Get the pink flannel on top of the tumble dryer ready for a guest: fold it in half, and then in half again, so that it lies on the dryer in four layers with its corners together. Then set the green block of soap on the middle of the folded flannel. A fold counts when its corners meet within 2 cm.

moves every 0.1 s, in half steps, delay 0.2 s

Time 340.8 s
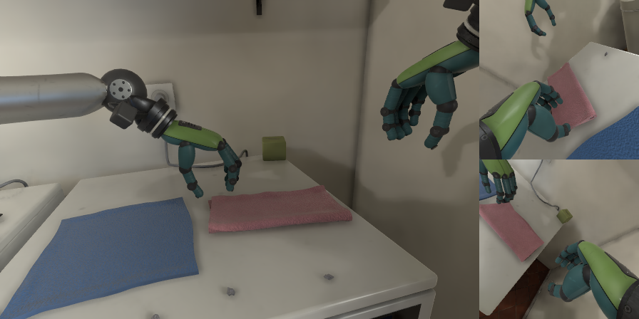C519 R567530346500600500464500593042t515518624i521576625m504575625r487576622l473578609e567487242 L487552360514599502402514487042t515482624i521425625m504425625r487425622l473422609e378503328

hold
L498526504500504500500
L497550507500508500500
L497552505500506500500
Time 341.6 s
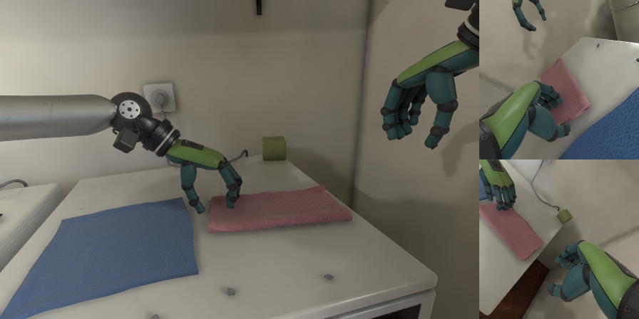C519 R567530346500600500463500593042t515518624i521576625m504575625r487576622l473578609e567487242 L486562361513599501401514493042t515482624i521425625m504425625r487425622l473422609e380507326

L500510500500502500500
hold
Lt499499500
Lt499497500i500502500m500502500r500504500l500503500
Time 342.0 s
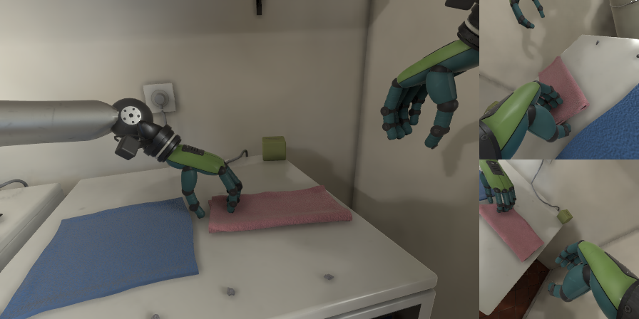C519 R567530346500600500463500593042t515518624i521576625m504575625r487576622l473578609e567487242 L486563361513599501401514493043t515483624i521425625m504425625r487425622l473422609e380508326

L501506498t499495500i500504500m500505500r500506500l500506500
Lr500506500
L501504498t499495500i500504500m500505500r500506500l500505500
Lt500495500i500504500m500505500r500506500l500505500
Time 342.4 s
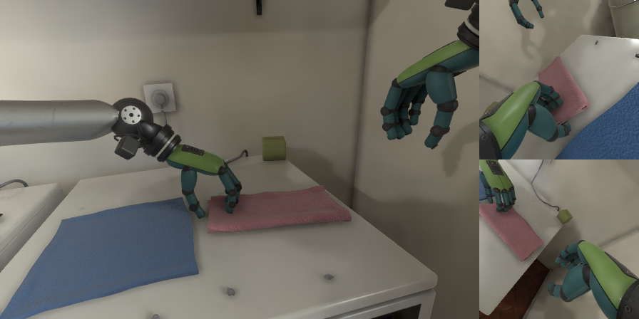C519 R567530346500600500463500593042t515518624i521576625m504575625r487576622l473578609e567487242 L486563361513599501401513494038t515481624i521427625m504428625r487429622l473426609e380508326

Lt500495500i500504500m500505500r500506500l500505500
Lt500495500i500504500m500505500r500506500l500505500
Lt500494500i500504500m500505500r500506500l500505500
Lt500494500i500504500m500505500r500506500l500505500
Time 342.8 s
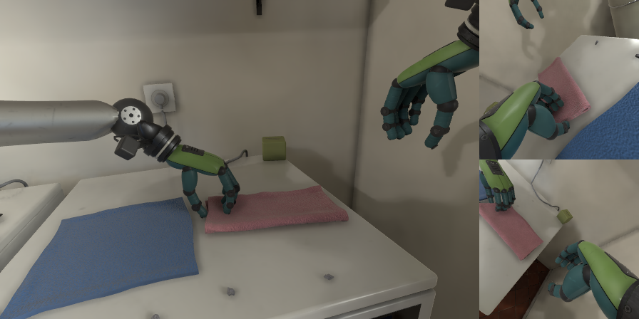C519 R567530346500600500463500593042t515518624i521576625m504575625r487576622l473578609e567487242 L486563361513599501401513494030t515477625i521432625m504433625r487436622l472431609e380508326

Lt500494500i500504500m500505500r500506499l500505500
Lt500494500i500504501m500506500r500506499l500505500
Lt500494499i500504500m500506499r500506500l500505500
Lt500493500i500506500m500506500r500505500l500505500
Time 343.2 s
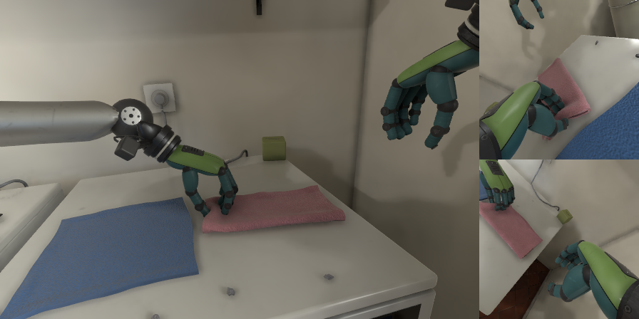C519 R567530346500600500463500593042t515518624i521576625m504575625r487576622l473578609e567487242 L487563361514599501401514494018t515471625i521437625m504439626r487444622l472439609e380508326

Lt500494500i500507500m500506500r500505500l500505500
Lt500495500m500506500r500505500l500505500
Lt500493499i500507499m500506499l500505500
Lt500492499i500508499m500507499l501505500
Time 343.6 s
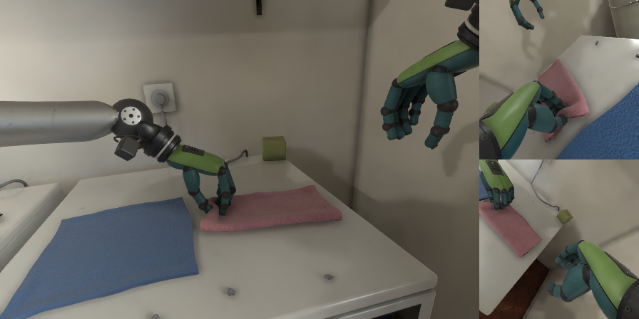C519 R567530346500600500463500593042t515518624i521576625m504575625r487576622l473578609e567487242 L487563361514599501401514494007t515465625i521442626m504444626r487450622l472444609e380508326

Lt500496499m500507499
L498504499t500494499i500505499m501503499
L500496500t501486496i499508497m501505497l500501500
L504482500t501479494i499511496m501506497
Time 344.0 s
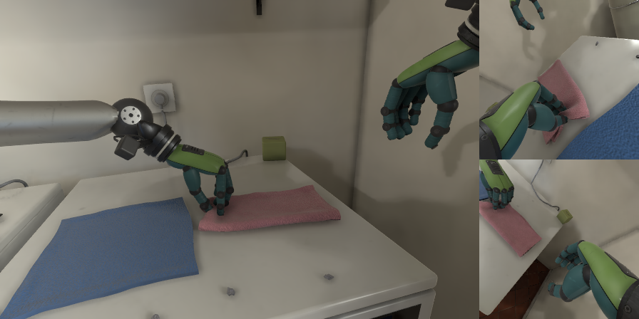C519 R567530346500600500463500593042t515518624i521576625m504575625r487576622l473578609e567487242 L487563361514599501401514494003t515465626i522446627m503449627r487453622l473451609e380508326

L511460501t502476491i498513495m501508496
L519442502
L526430501e516472518
L530424501m500508496
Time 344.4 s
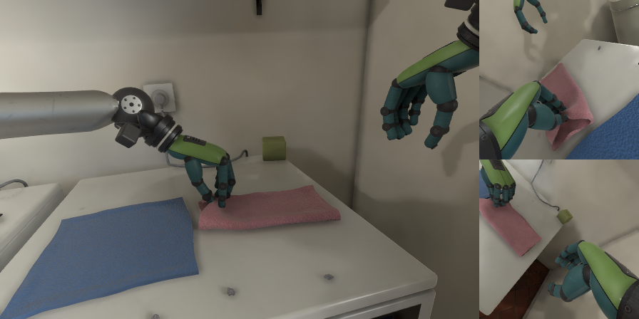C519 R567530346500600500463500593042t515518624i521576625m504575625r487576622l473578609e567487242 L488559361514599501401514494000t515462626i522446627m504448627r487453622l472451609e381507327

L532436502
L530460501
L519482502
L506494501
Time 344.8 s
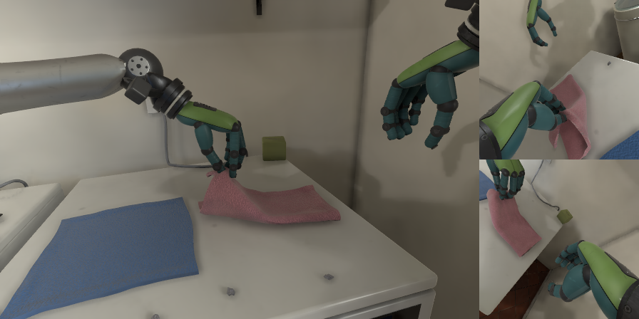C519 R567530346500600500463500593042t515518624i521576625m504575625r487576622l473578609e567487242 L495543361514599501401514494000t515462625i521446627m504448627r487453622l472451609e385502331

hold
hold
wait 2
L487518498
L474538499
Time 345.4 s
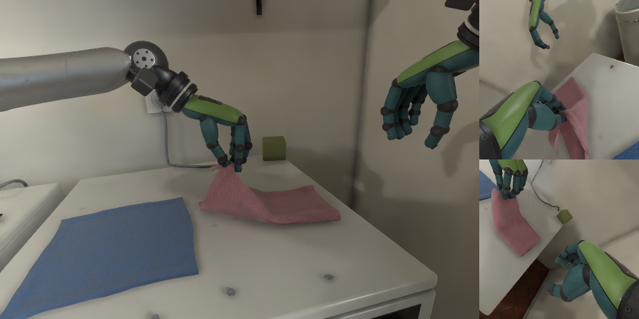C519 R567530346500600500463500593042t515518624i521576625m504575625r487576622l473578609e567487242 L497541362514599501401514494000t515462625i521446627m504448627r487453622l472451609e388501332

L467554500
L470562499
L472562498
L477550498
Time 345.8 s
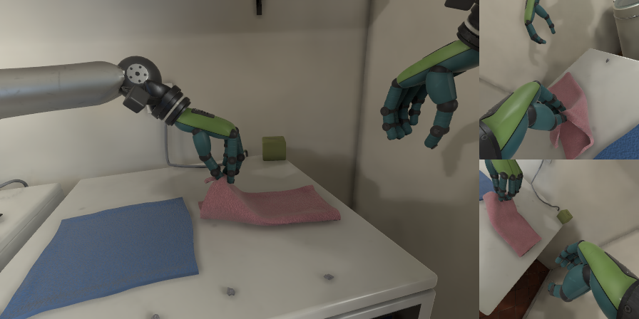C519 R567530346500600500463500593042t515518624i521576625m504575625r487576622l473578609e567487242 L492548361514599501401514494000t515462625i521446627m504448627r487453622l472451609e384503330

L483536499
L491524500
L496512500
hold
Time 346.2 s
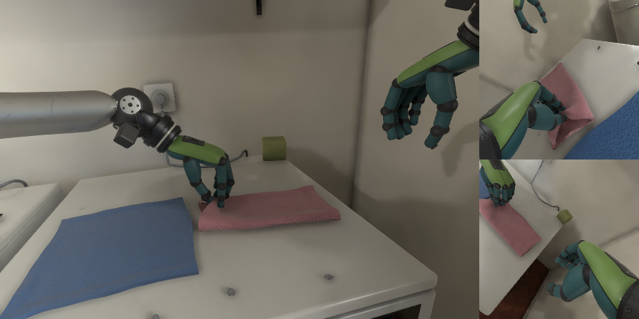C519 R567530346500600500463500593042t515518624i521576625m504575625r487576622l473578609e568487242 L487559361514599501401514494000t515462625i521446627m504448627r487453622l472451609e380507327

hold
Lt502482493i500511496m500505497r500497500l499498500
L498498499t501496498i500499499m500494499r500492500l498490501
L496496500t500512499i500486499m500481500r499478501l499478501
L494496499t500518499i500482499m501479500r499478500l501478500
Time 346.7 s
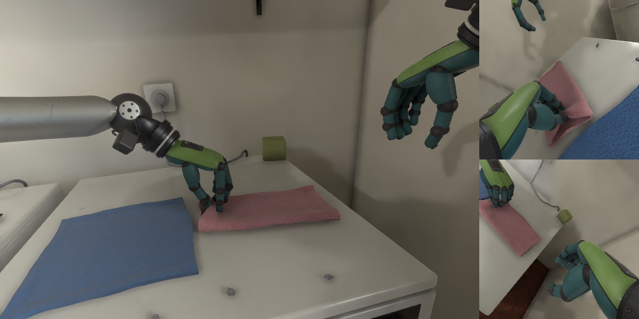C519 R567530346500600500463500593042t515518624i521576625m504575625r487576622l473578609e567487242 L486561361514599501401514494000t515462625i521446627m504448627r487453622l472451609e380507326

L494496499t500519500i500483499m501485499r501486499
L491494500t500510500i500492499m500495499r501492499l501493499
L491492500t500503500i500498500
L491490500
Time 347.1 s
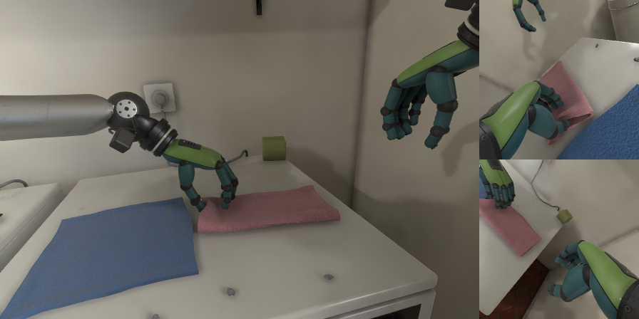C519 R567530346500600500463500593042t515518624i521576625m504575625r487576622l473578609e567487242 L485560361514599501401514494034t515477624i521429626m504427626r487430622l472427610e379507326

L492488503t500499500
L491484505
L491484509499500497500
L494484513501500494500
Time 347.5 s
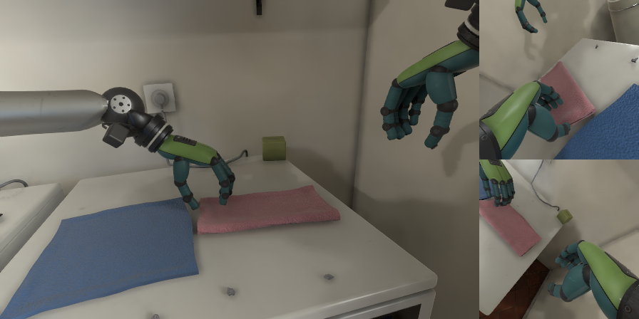C519 R567530346500600500463500593042t515518624i521576625m504575625r487576622l473578609e567487242 L483558361514599501401514494039t515480624i521427626m504427625r487426621l472425609e377506326

L499488515501500494500
L501490512501500494500
L501496507500500496500
hold
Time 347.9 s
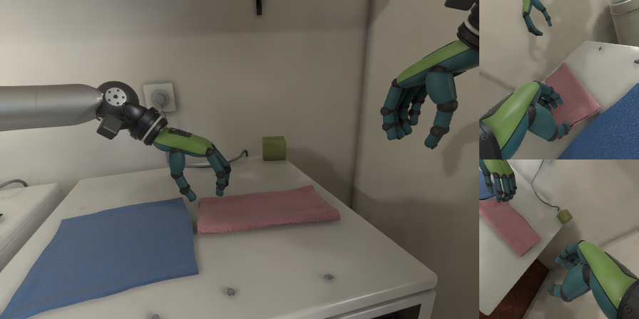C519 R567530346500600500463500593042t515518624i521576625m504575625r487576622l473578609e567487242 L482555364517599501402517494038t515480624i521427626m504427625r487426621l472425609e376505326

hold
hold
L497520496499498497500
L495538496501496494500e491510491
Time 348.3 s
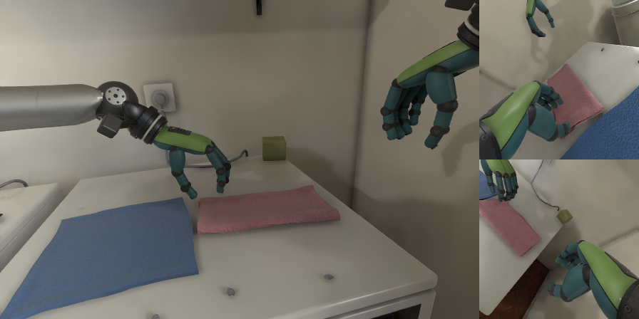C519 R567530346500600500463500593042t515518624i521576625m504575625r487576622l473578609e567487242 L482554365519598501402519494038t515480624i521427626m504427625r487426621l472425609e375505326

L495540497
L498530499
L501522498
L500516500
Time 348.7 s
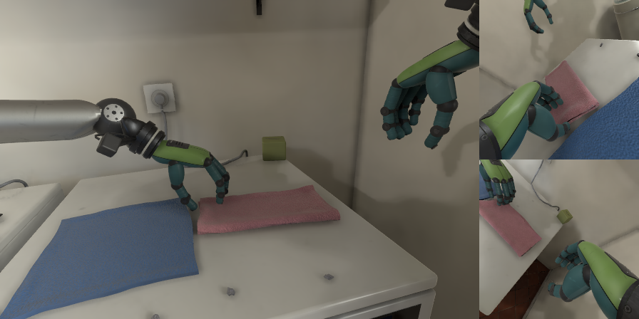C519 R567530346500600500463500593042t515518624i521576625m504575625r487576622l473578609e568487242 L482560364521598502403522492038t515480624i521427626m504427625r487426621l472425609e374507324

hold
L500508500
hold
Lt498501501
Lt499499501i500503500m500503500r500503500l500503500
L501506498499500497500t499496500i500506500m500505500r500505500l500505500
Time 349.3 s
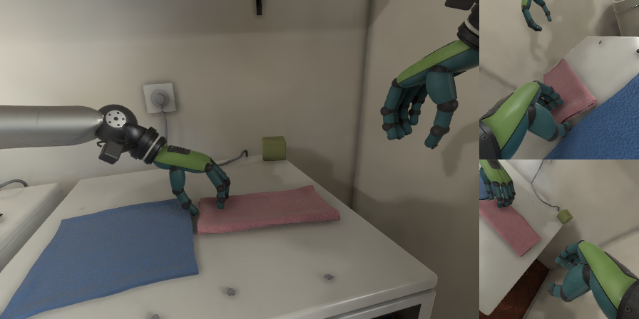C519 R567530346500600500463500593042t515518624i521576625m504575625r487576622l473578609e567487242 L482563364521598502403521492038t516479624i521427626m504427625r487426621l472425609e375508324

L503506499t499495500i500506500m500505500r500505500l500505500
L503506499500500496500t499494500i500506500m500505500r500505500l501505500
L503504499501500494500t499495500i500506500m500505500r500505500l501505500
L502504501501500494500t500495500i500506500m500505500r500505500l500505500
L504504502501500494500t500495500i500506500m500505500r500505500l500505500
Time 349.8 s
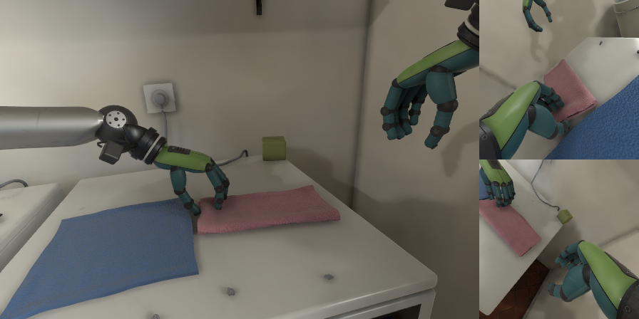C519 R567530346500600500463500593042t515518624i521576625m504575625r487576622l473578609e567487242 L482563364522597502403522492029t515476625i521433626m504432625r487431621l472430609e375508324

L503504499501500494500t500495500i500506500m500505500r500505500l500505500
L503504499t500495500i500506500m500505500r500505500l500505500
L502504501500500496500t500495500i500507500m500506500r500505500l500505500
L502504501501500494500t500495500i500507500m500506500r500505500l500506500
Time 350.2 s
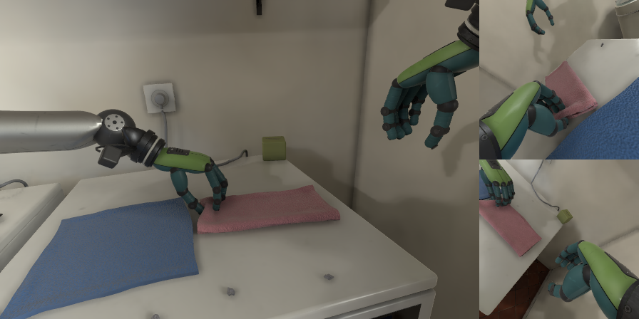C519 R567530346500600500463500593042t515518624i521576625m504575625r487576622l473578609e567487242 L483563364527596502404527492015t515469625i521441626m504439626r487438622l472437609e374510323

Lt500495500i500508499m500506500r500505500l500506500
L503504499499500497500t500494500i500508498m500506500r500505500l500506500
L503504499499500497500t500493499m500507499r500505500l500506500
Lt500497499i499504499m500507499r500505500l501505500
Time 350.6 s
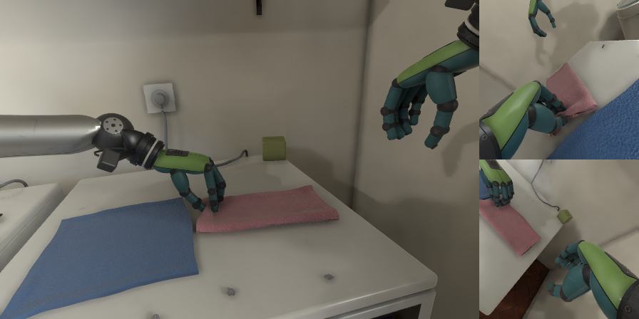C519 R567530346500600500463500593042t515518624i521576625m504575625r487576622l473578609e567487242 L483563364530595503405530492005t515465625i522446627m504445626r487445622l472444609e374511322

Lt501489497i499508497m501504498r500505500
L500504500t501482494i498511496m501505497
L502494501501500503500t502476492i498513495m501506496
L506480501500500504500
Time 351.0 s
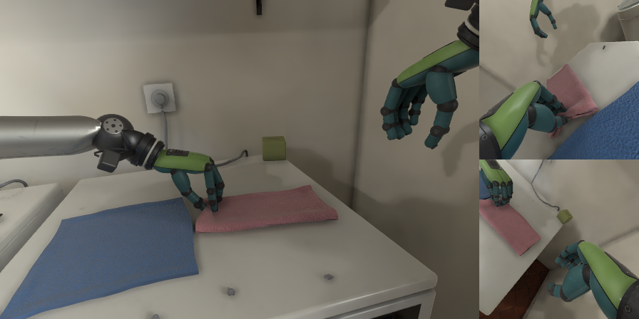C519 R567530346500600500463500593042t515518624i521576625m504575625r487576622l473578609e567487242 L484563364532595503405532492002t515466626i522449626m504449627r487451622l473451610e374511322

L513460502500500509500
L520442500498500513500
L528428502499500517500
L532424502498500519500
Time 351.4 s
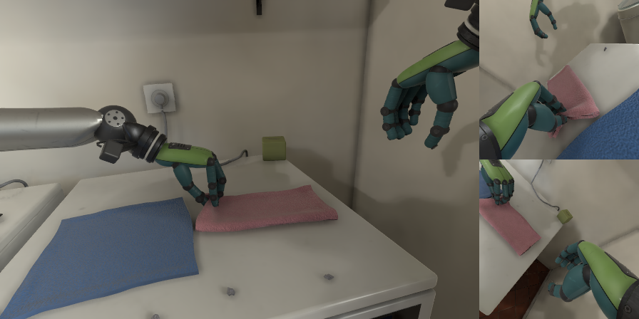C519 R567530346500600500463500593042t515518624i521576625m504575625r487576622l473578609e567487242 L485560364529596502405529492000t514464625i521449626m504449626r487453622l473451610e375509324

L534438503499500515500
L532458502499500511500
L520480500499500506500
L506494501
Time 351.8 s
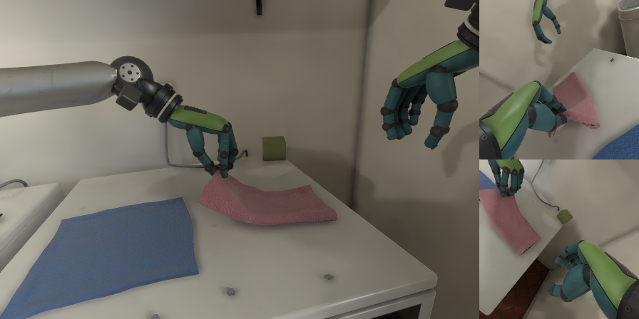C519 R567530346500600500463500593042t515518624i521576625m504575625r487576622l473578609e567487242 L491544365516599501402516492000t514464625i521449626m504449626r487453622l473451609e383502330

hold
hold
R500500500
L504500500e503494504
L525500503501500503500
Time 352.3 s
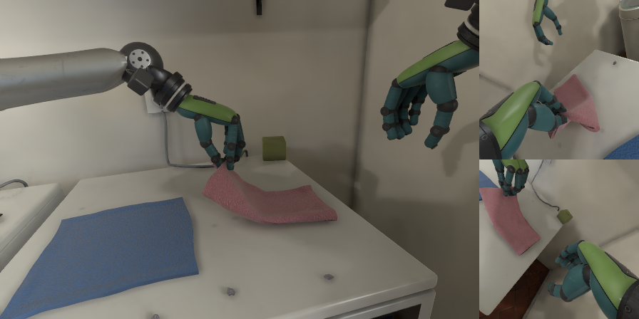C519 R567530346500600500463500593042t515518624i521576625m504575625r487576622l473578609e567487242 L494542365514599501401514492000t514464626i521449626m504449626r487453622l473451609e386501331

L548500505499500506500
L569502508499500511500
L582504510499498511500
L586518510499498511500
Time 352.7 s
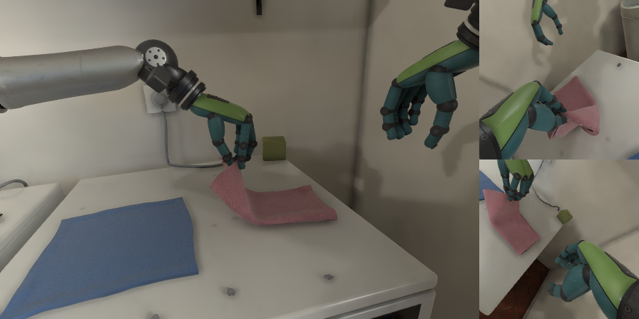C519 R567530346500600500463500593042t515518624i521576625m504575625r487576622l473578609e567487242 L499542365511599501401512492000t514464626i521449626m504449626r487453622l473451609e392501333

L582534510500498513500
L571540509
L555538506500500504500
L542538505
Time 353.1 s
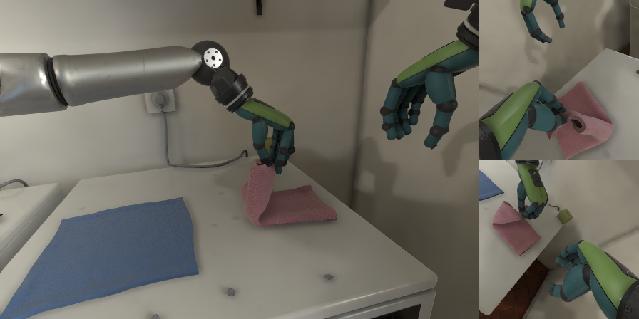C519 R567530346500600500463500593042t515518624i521576625m504575625r487576622l473578609e567487242 L518547368501600500400501490000t514464626i521449626m504449626r487453622l473451610e414501334

L533534505
L521528503
L513520502
L504512500
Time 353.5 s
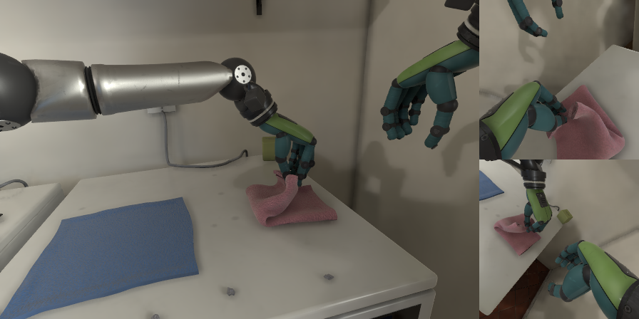C519 R567530346500600500463500593042t515518624i521576625m504575625r487576622l473578609e567487242 L527554369500600499400500491000t514464626i521449626m504449626r487453622l473451609e427502331

hold
L499500502
hold
hold
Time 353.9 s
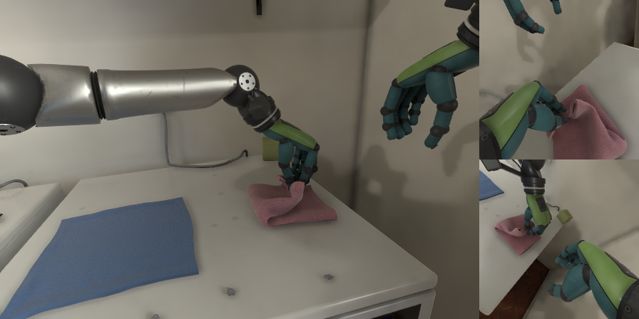C519 R567530346500600500463500593042t515518624i521576625m504575625r487576622l473578609e567487242 L528557369500600500400500490000t514464626i521449626m504449626r487453622l473451609e429504330

L503500499
L515500501
L530502503
L534504503
L530504503
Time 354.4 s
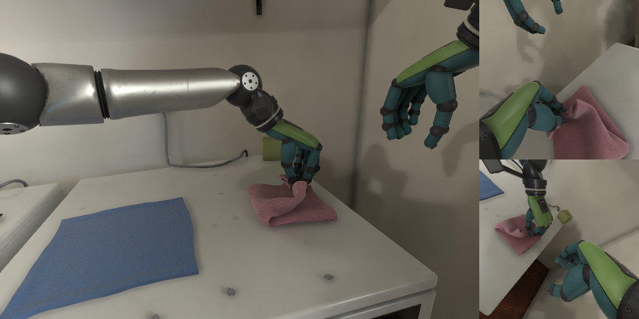C519 R567530346500600500463500593042t515518624i521576625m504575625r487576622l473578609e567487242 L530557369500600500400500490000t514464626i521449626m504449626r487453622l473451609e431503330

L525506503
L522508504
L513508502
hold
